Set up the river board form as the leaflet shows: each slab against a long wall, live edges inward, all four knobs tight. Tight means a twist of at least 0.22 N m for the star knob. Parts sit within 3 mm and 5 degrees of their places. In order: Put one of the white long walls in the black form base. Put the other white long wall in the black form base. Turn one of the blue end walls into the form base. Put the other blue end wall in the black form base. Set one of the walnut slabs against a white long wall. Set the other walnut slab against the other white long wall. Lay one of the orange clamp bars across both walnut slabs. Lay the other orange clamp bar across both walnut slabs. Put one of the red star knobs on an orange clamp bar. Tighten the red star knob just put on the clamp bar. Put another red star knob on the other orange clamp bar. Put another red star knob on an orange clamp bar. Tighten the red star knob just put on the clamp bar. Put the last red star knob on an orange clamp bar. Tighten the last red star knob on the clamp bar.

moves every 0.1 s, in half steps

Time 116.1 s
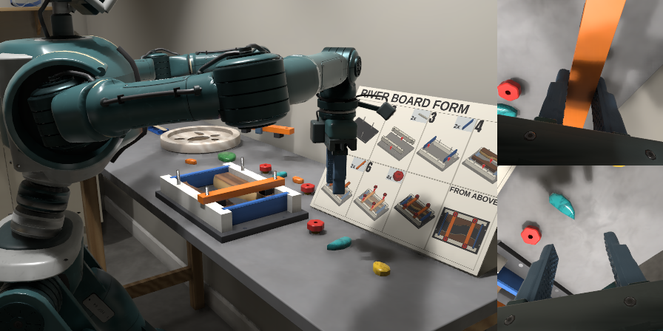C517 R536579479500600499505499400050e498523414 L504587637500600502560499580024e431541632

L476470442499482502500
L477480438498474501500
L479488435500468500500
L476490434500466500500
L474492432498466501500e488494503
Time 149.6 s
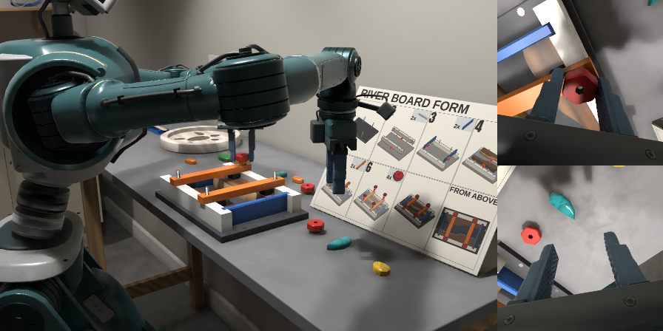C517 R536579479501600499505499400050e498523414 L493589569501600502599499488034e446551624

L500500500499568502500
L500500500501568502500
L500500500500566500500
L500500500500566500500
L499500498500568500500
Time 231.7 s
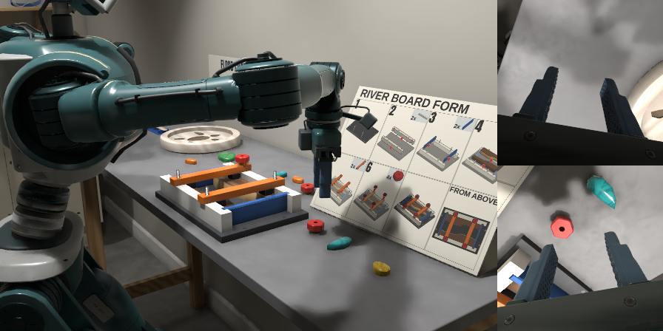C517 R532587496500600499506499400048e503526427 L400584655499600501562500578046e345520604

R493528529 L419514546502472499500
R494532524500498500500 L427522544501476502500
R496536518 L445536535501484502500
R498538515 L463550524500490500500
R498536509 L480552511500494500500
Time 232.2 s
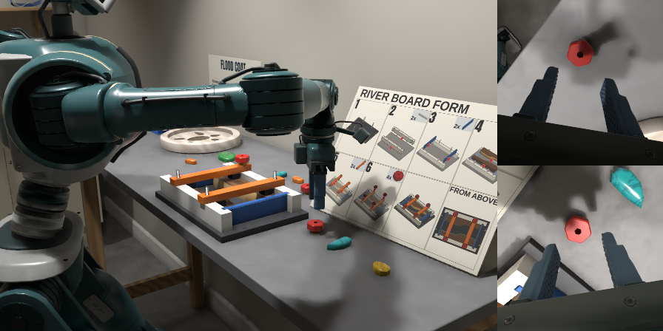C517 R530596502500600499507499400046e505531433 L382593666500600501546499589046e343523603

R499532502501500498500 L491544505
R500524500 L496532501
R499514498 L500520500
R500506500
L500502500
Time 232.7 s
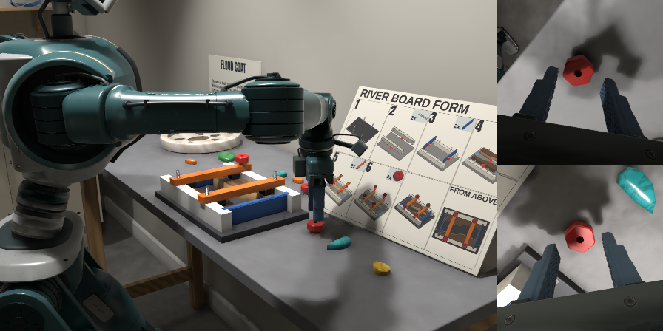C517 R530602503501600499507499400046e505534433 L381601666499600501545499589046e344525604

hold
hold
R500504500 L499504498
R500508500 L499508498
R500514500 L499512498
R500516500 L499516498
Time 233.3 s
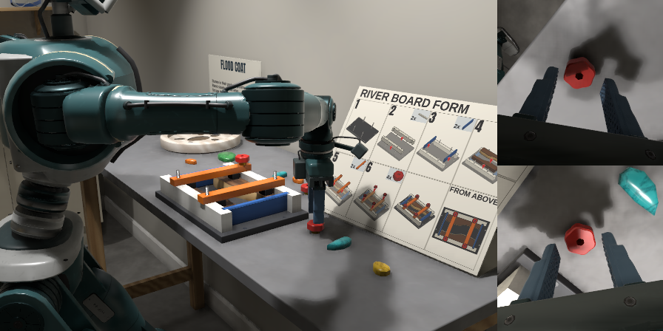C517 R530603503501600500507499400046e505534433 L380602666499600501545499589046e344526604

R500518500 L499516498
R500516500500498500500 L498516499
R498516501 L498516501
R499518502 L499516502
R501516502 L498514501
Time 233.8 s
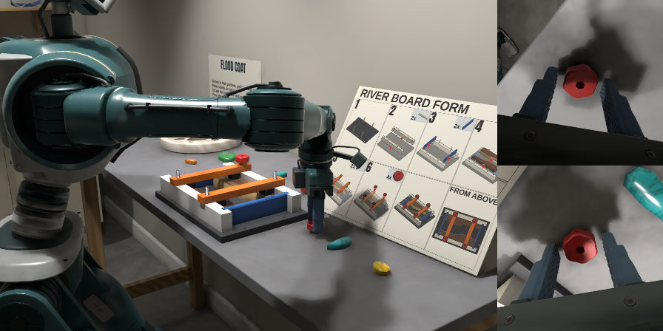C517 R530608503501600499508499400046e505537434 L380606666499600501545499589046e344527605

R500512500 L499510498
L500504500
hold
hold
hold
R502500499500500500460 L500500500500500500460
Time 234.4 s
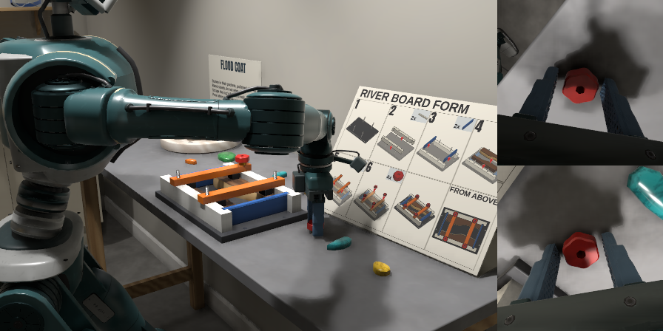C517 R530610503501600499508499400046e505538434 L380608666499600501545499589046e344528605

R502500499500500500460 L500500500500500500460
R500500500500500500460 L500500500500500500460
R498500501500500500465 L500500500500500500465
hold
hold
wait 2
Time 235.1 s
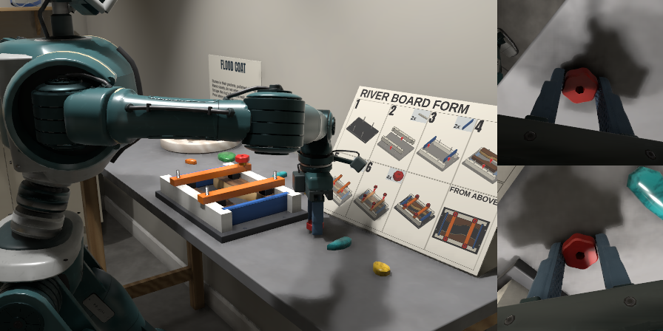C517 R530610503501600499508499400034e505538434 L380608666499600501545499589034e344528605

R502496499
R502490499
R500482500
R498474501
R498466501
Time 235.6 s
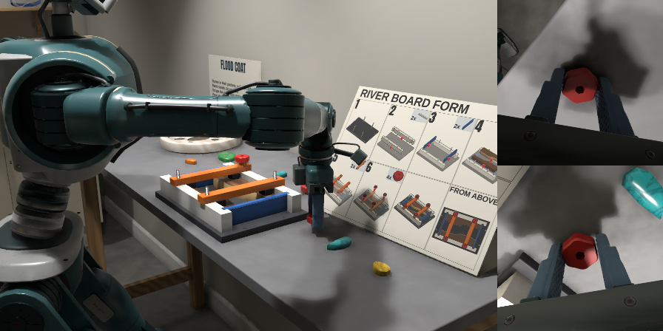C517 R530605503501600499507499400034e505536433 L380608666499600501545499589034e344528605

R500460500e499476498
R502452499500496500500 Le497506497
R502446499500492500500
R498442501500484500500
R495440503501478502500
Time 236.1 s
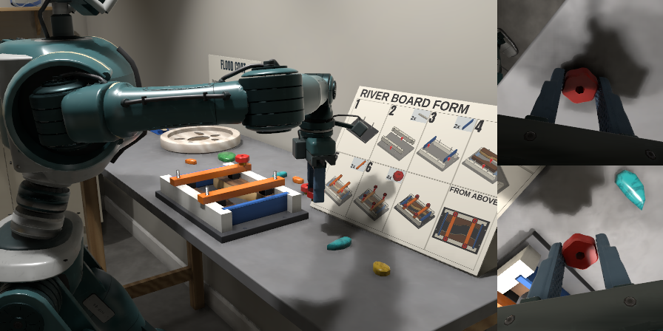C517 R530592503501600500514500401034e505529432 L380608666499600501545499589034e344528605

R484444509498472501500
R469452516498468501500
R456466522500466500500e499476511
R449478526500466500500
R446490529500466500500
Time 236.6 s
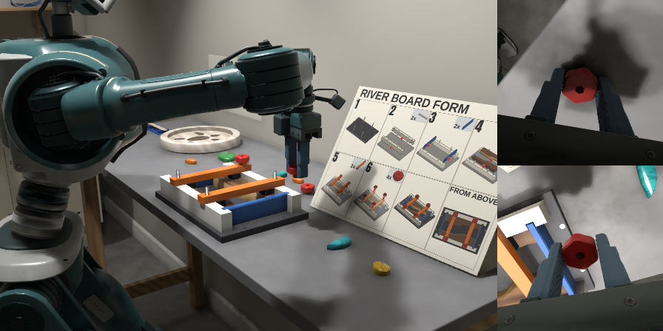C517 R520581509501600499546499411034e504523434 L380608666499600501545499589034e344528605

R446496529501466502500
R448500530501466502500
R448502530500466500500
R447500533500466500500
R447500533500466500500
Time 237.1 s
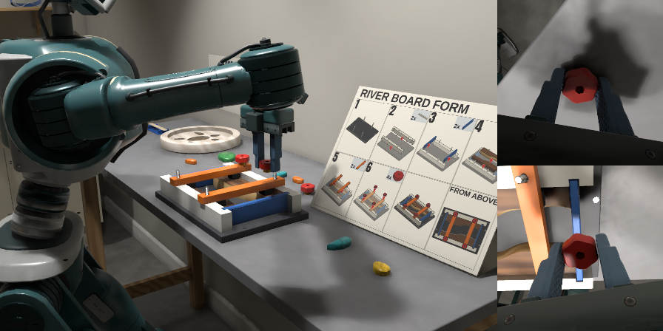C517 R505581517501600500572499431034e505523441 L380608666499600501545499589034e344528605

R444500531501466502500
R444500530501466502500
R446498529500466500500
R446498529500466500500
R446498529500466500500
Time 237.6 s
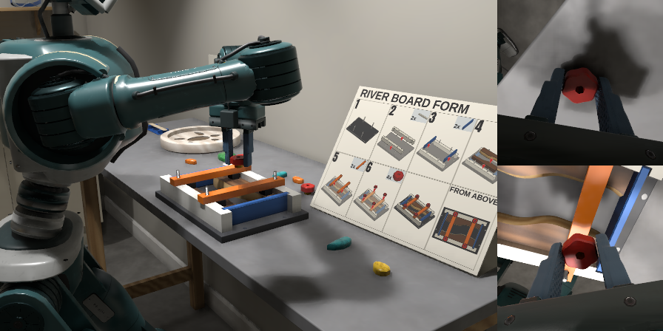C517 R489580526501600500591499458034e505523451 L380608666499600501545499589034e344528605

R448500528500466500500
R448500528501466502500e494494541
R446500529502466501500
R446500529502466499500
R446498529500468500500
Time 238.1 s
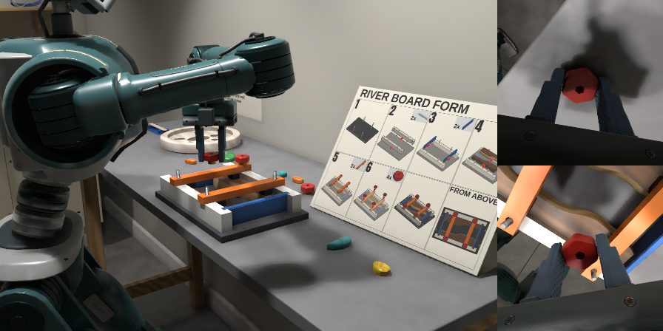C517 R474580534501600501599499490034e504522463 L380608666499600501545499589034e344528605

R446496529500470500500
R446498529500474500500
R448498528500482500500
R451498527500488500500
R457506524
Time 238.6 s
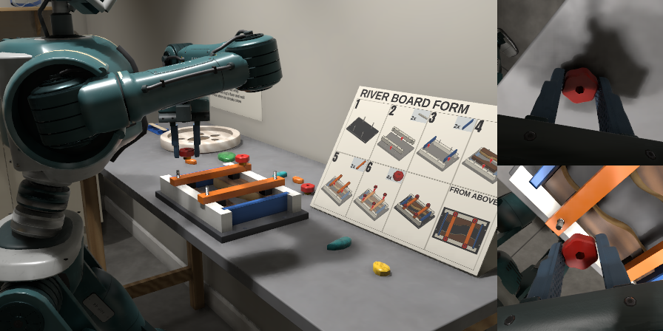C517 R461580541501600501600499508034e499521476 L380608666499600501545499589034e344528605

R464514520
R476520513
R489522505
R494520502
R498512501
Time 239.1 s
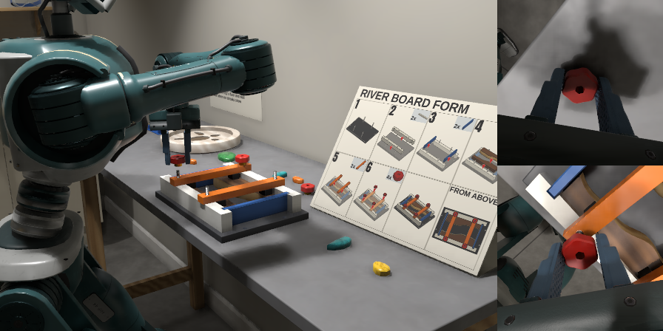C517 R455585544501600501600499508034e497524482 L380608666499600501545499589034e344528605

R500506500
hold
hold
hold
L500492500
L500484500
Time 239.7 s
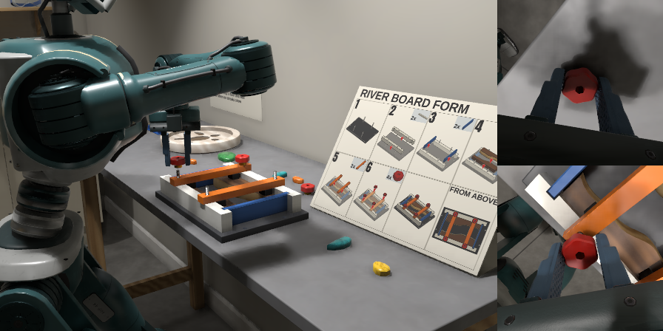C517 R455585544501600501600499508034e497524482 L380608666499600501545499589034e344528605

L499478498
L501474498
L500474500
L501474502
L500478500
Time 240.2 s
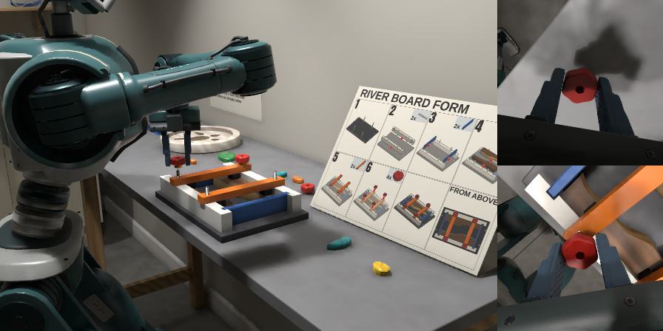C517 R455585544501600501600499508034e497524482 L380601666499600501545499589034e343525604

L499482498
hold
L500496500
hold
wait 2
R504500501 L502502501 B498500500
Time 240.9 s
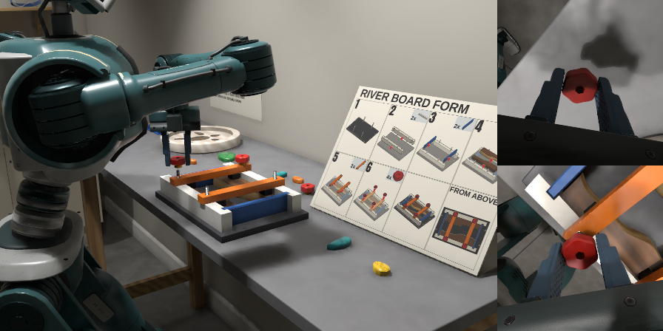C517 R455585544501600501600499508034e497524482 L380598666499600501545499589034e343524603

R509500502 L509500502 B496500500
R513500503 L515500502 B493500500
R518500504 L519500503 B490500500
R522500505 L522500506 B488500500
R526498505 L524500506 B487500500
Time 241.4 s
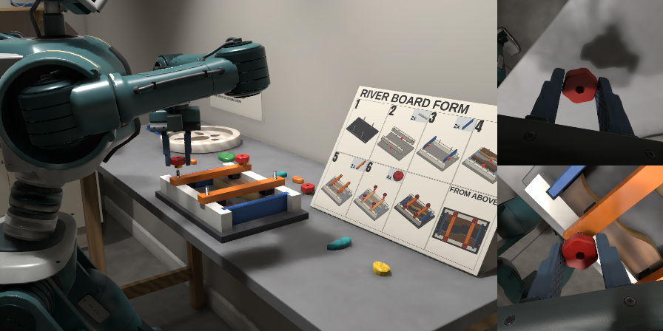C517 R455585544500600501600499508034e494524479 L380598666499600501545499589034e341524605

R528500505 L528500505 B486500500
R528500505 L529500507 B486500499
R526500505 L526500505 B486500499
R524500506 L526500505 B487500500
R522500505 L522500505 B489500500
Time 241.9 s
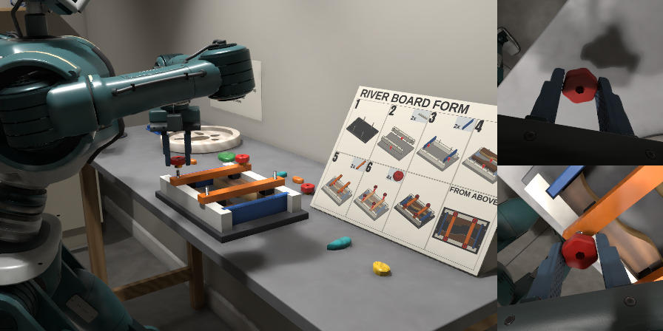C517 R456585544500600501600499508034e487525476 L380598666499600501545499589034e337525608

R518500504 L518500504e506508509 B491500500
R513500503 L513500503 B494500500
R507500502 L507498502 B497500500
hold
L502500499
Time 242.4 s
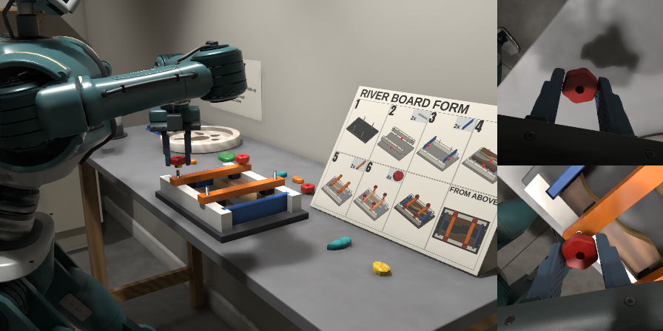C517 R456585544501600501600499508034e485525475 L380598666499600501545499589034e335526609

R500500500
hold
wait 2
R498502499
R495502497
R496504499
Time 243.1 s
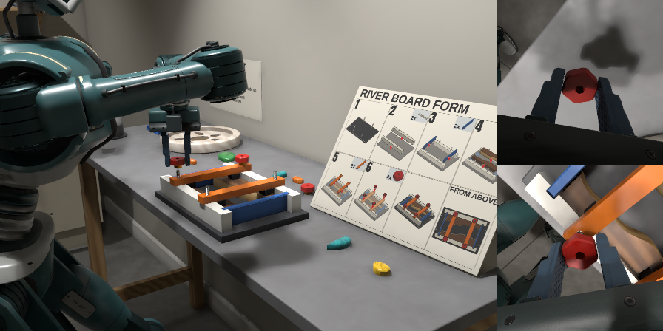C517 R455586544501600501600499508034e485525475 L381598666499600501545499589034e335526609

R498504501
R500504500
R502504499
R500506500
R501506502
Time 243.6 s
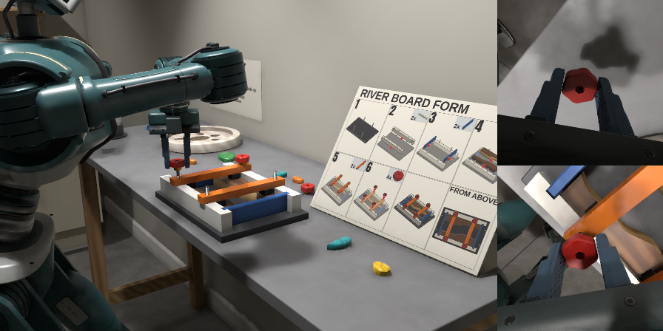C517 R455587544501600501600499508034e485526475 L381598666499600501545499589034e335526609

R501504502
R500504500
R500504500
R500504500
R500504500
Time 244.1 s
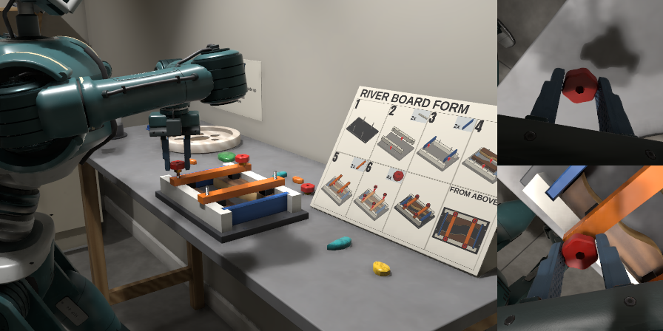C517 R455588544501600501600499508034e485527475 L381598666499600501545499589034e335526609

R500504500
R500504500
R500506500
R500506500
R500506500
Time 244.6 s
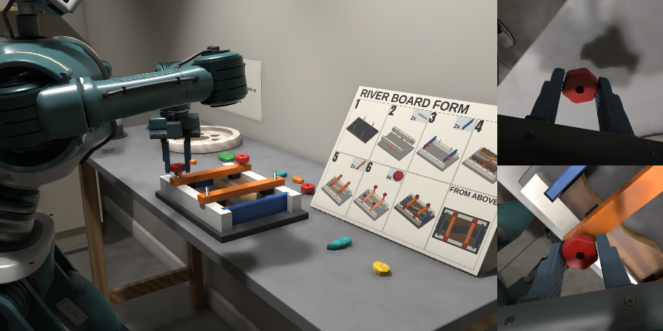C517 R455590544501600501600499508034e485527475 L381598666499600501545499589034e335526609

R499506498
R498506501
hold
R500500500
hold
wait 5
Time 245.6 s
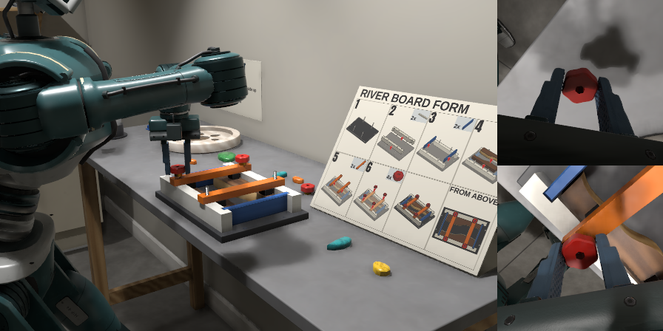C517 R455590544501600501600499508034e485528475 L381598666499600501545499589034e335526609

R498500501500528500500
R498502501500566500500
R498504501500586500500
R498504501500592500500
R498504501500592500500
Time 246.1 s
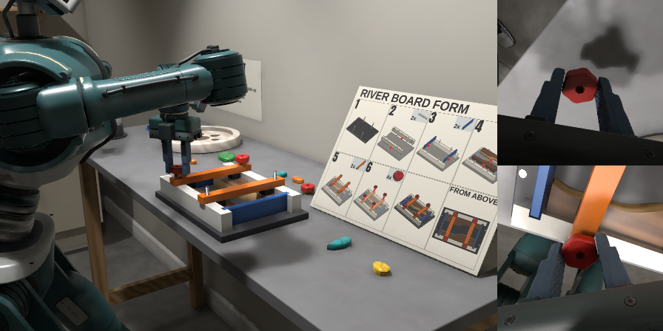C517 R456590544501600500587499451034e485527475 L381598666499600501545499589034e335526609

R498504501500592500500
R498502501500592500500
R498502501500592500500
R498504501500592500500
R498504501500592500500
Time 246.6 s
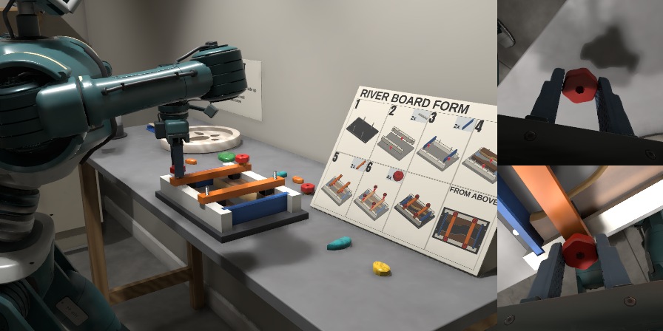C517 R456591543501600499519499402034e485525475 L381598666499600501545499589034e335526609

R498502501500592500500
R499502502500592500500
R499504502500592500500
R499502502500592500500
R499502502500592500500
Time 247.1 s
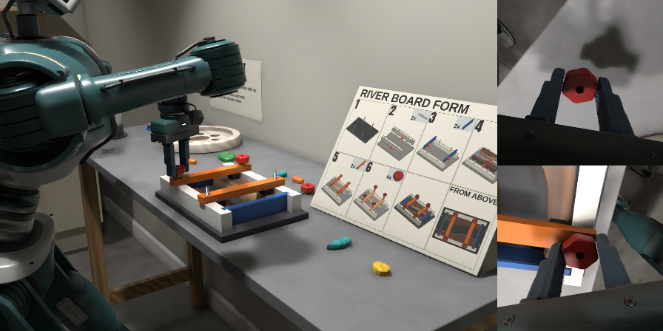C517 R455591543500600499436499423034e484523476 L381598666499600501545499589034e335526609

R499504502500592500500
R499504502500592500500
R499502502500592500500
R499502502500592500500
R499502502500590500500
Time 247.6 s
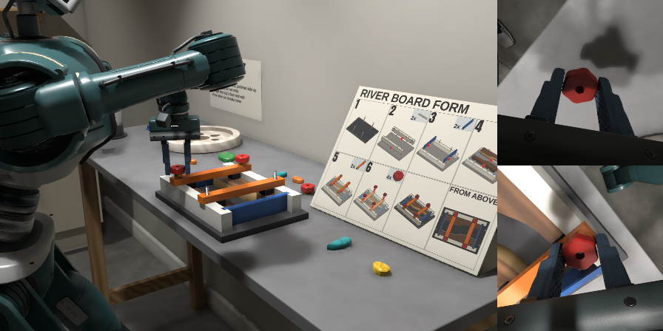C517 R455591543499600499400499500034e484520476 L381598666499600501545499589034e335526609

R499504502500592500500
R499504502500592500500
R499502502500592500500
R499502502500592500500
R501502502500592500500
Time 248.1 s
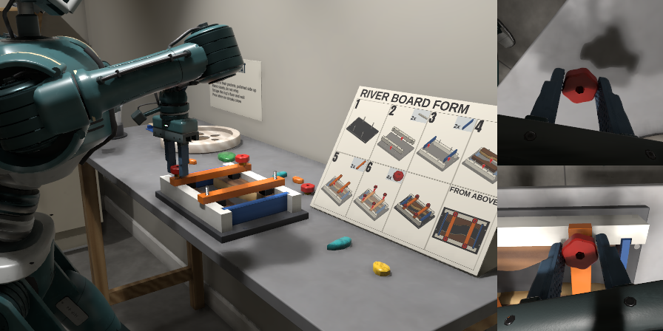C517 R454591543499600500436499577034e483517476 L381598666499600501545499589034e335526609

R501504502500592500500
R501504502500592500500
R501502502500592500500
R501502502500592500500
R501504502500592500500
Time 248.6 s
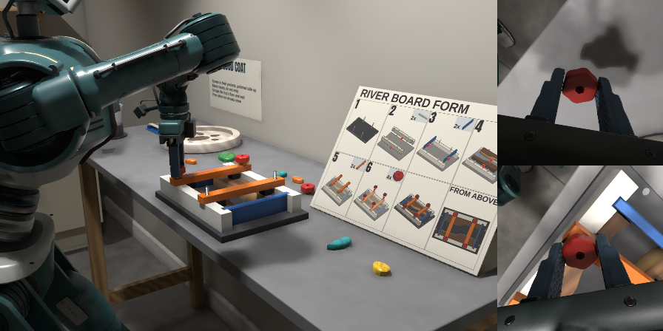C517 R454591544499600501517499598034e481513477 L381598666499600501545499589034e335526609

R501504502500588500500
R501502502500556500500
R501502502500522500500
hold
hold
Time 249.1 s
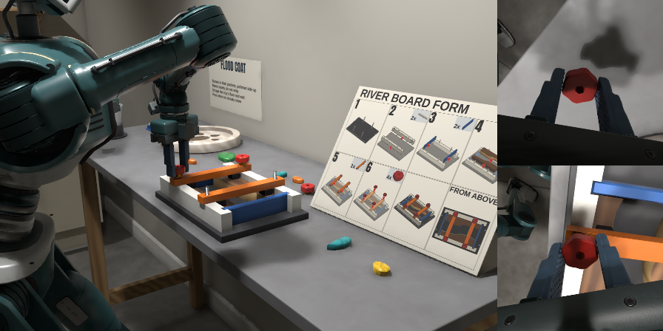C517 R455591544500600501558499582034e480510477 L381598666499600501545499589034e335526609

R500500500500500500500
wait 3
R500500500500500500515
R500500500500500500512
hold
hold
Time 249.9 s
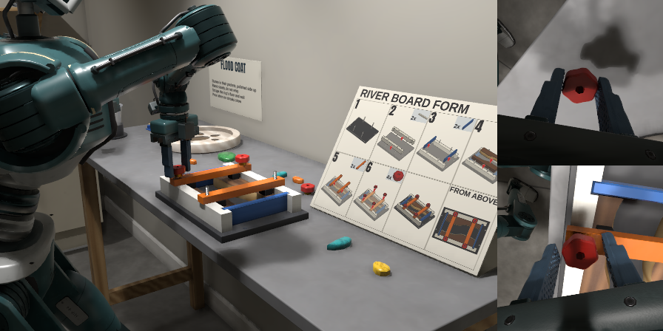C517 R455591544500600501558499582046e480510477 L381598666499600501545499589034e335526609

R500500500500498500500
R500502500500468500500
R500502500500426500500
R501502502500404500500
R501500502500400500500
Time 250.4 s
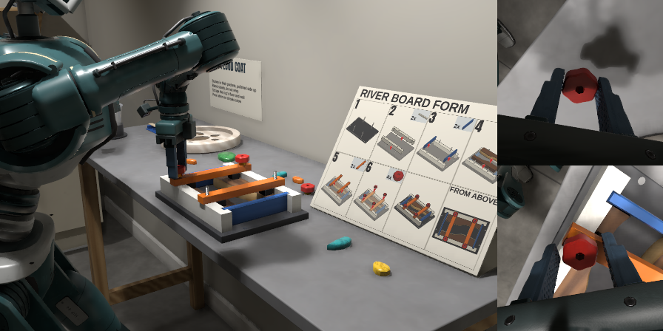C517 R454591544499600501525499597046e481513477 L381598666499600501545499589034e335526609

R498500501500400500500
R500500500500398500500
R499502498500398500500
R502500499500400500500
R500500500500400500500
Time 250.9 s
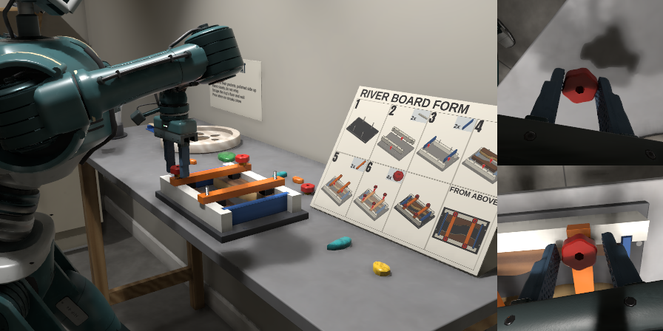C517 R454591543499600500428499569046e483518476 L381598666499600501545499589034e335526609

R500500500500398500500
R500500500502398499500
R500500500500400500500
R500500500500400500500
R498500501500398500500
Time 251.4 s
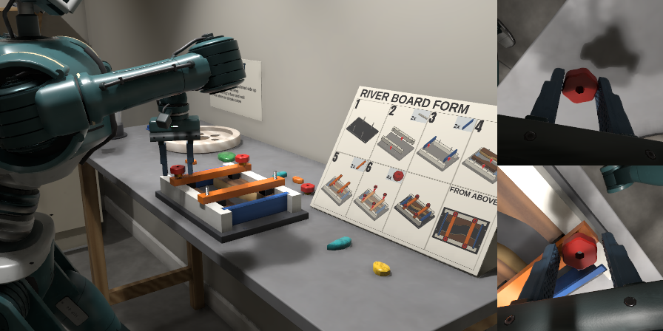C517 R455591543499600499401499489046e484522476 L381598666499600501545499589034e335526609

R499500498500398500500
R500500500500400500500
R501502502500400500500
R500502500500398500500
R500500500500398500500
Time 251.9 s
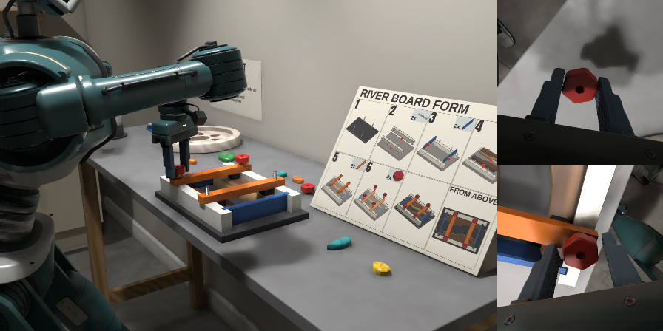C517 R455591543500600499461499408046e485526475 L381598666499600501545499589034e335526609

R500500500500400500500
R500500500500400500500
R500500500500398500500
R500500500500398500500
R500500500500400500500
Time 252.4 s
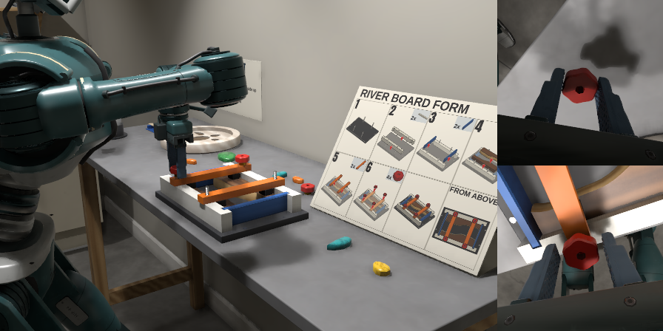C517 R455591544501600500553499415046e485528475 L381598666499600501545499589034e335526609

R500500500500400500500
R500500500500398500500
R500500500500398500500
R502500499500400500500
R502500499500430500500
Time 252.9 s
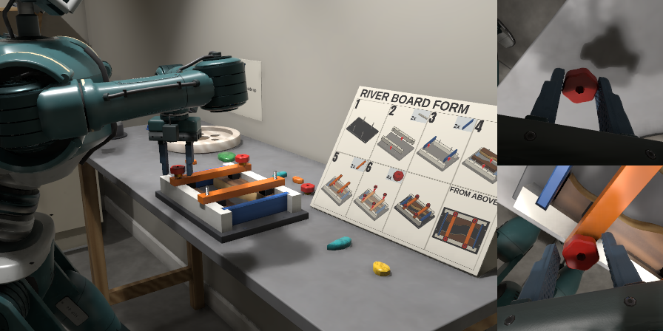C517 R455591544500600501599500486046e485530475 L381598666499600501545499589034e335526609

R500500500500472500500
hold
R500500500500500500496
hold
R500500500500500500496
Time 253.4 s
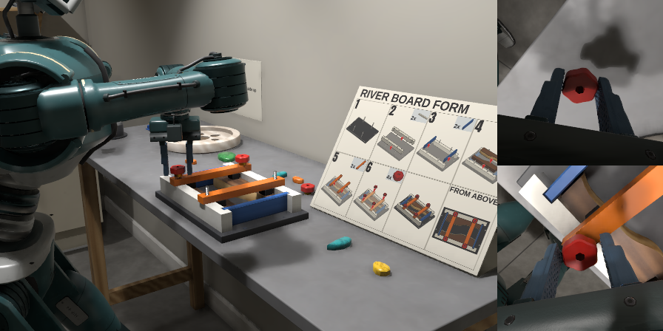C517 R455591544500600501600500508042e485530475 L381598666499600501545499589034e335526609

R500500500500500500496
hold
R500500500500500500496
hold
R500500500500500500496
hold
R500500500500500500496
R500500500500500500505
hold
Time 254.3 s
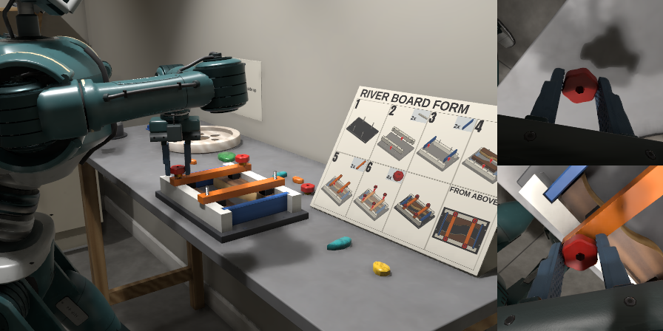C517 R455591544500600501600500508034e485530475 L381598666499600501545499589034e335526609

hold
R500500500500544500500
R500500500500586500500
R499500498500600500500e498486501
R500500500500600500500
